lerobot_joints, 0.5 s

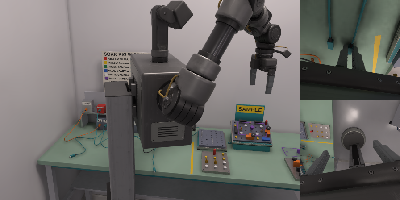R joints 153 -4 -135 101 -28 54 -161, 456 -28 559, 0 0 -100, 0 -100 0, 110. L joints 65 31 138 48 68 22 49, 332 571 22, -29 -28 -91, 70 -72 0, 12. Torso joints 919. Base. Camera -160 -1023 883, 16 93 -33, 99 -17 0
{"right_j1.pos": 153.0, "right_j2.pos": -3.8, "right_j3.pos": -135.0, "right_j4.pos": 100.7, "right_j5.pos": -28.2, "right_j6.pos": 53.7, "right_j7.pos": -160.7, "right_grip.pos": 100, "left_j1.pos": 64.8, "left_j2.pos": 31.3, "left_j3.pos": 138.0, "left_j4.pos": 47.5, "left_j5.pos": 68.4, "left_j6.pos": 21.7, "left_j7.pos": 48.5, "left_grip.pos": 11, "t1.pos": 918.7, "forward.pos": 0.0, "left.pos": 0.0, "turn_left.pos": 0.0}

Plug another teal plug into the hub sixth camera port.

{"right_j1.pos": 153.0, "right_j2.pos": -3.8, "right_j3.pos": -135.0, "right_j4.pos": 100.7, "right_j5.pos": -28.2, "right_j6.pos": 53.7, "right_j7.pos": -160.7, "right_grip.pos": 100, "left_j1.pos": 79.0, "left_j2.pos": 21.2, "left_j3.pos": 123.8, "left_j4.pos": 79.2, "left_j5.pos": 71.1, "left_j6.pos": 13.3, "left_j7.pos": 43.8, "left_grip.pos": 0, "t1.pos": 918.8, "forward.pos": -0.1, "left.pos": 0.0, "turn_left.pos": 0.0}
